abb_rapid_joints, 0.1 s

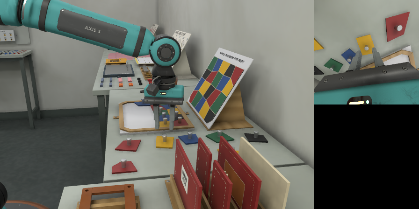R joints -14 1 107 0 72 -75, 633 149 60, 0 1 -100, -100 1 0, 32. Camera 744 -624 383, -16 94 -31, 99 17 -1
MoveAbsJ [-14.5,0.8,107.3,0.4,71.6,-75.2], vmax, fine, tool0;
g_MoveTo 32.3;

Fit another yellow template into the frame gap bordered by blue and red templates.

MoveAbsJ [-14.7,0.8,107.4,-0.2,71.6,-75.1], vmax, fine, tool0;
